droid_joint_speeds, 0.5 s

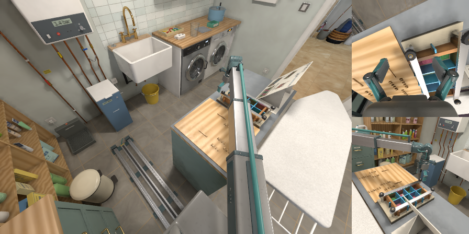R joints -35 94 237 237 0 -94 143, 810 538 961, 0 0 -100, 95 -31 0, 96. Torso joints 630. Base. Camera 6 225 1613, 42 45 -79, 73 -68 0

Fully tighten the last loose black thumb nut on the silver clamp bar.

[0.00, 0.11, -0.049, -0.049, 0.00, -0.11, -1.64, 0.00, 0.000, 0.000, 0.000, 0.000]
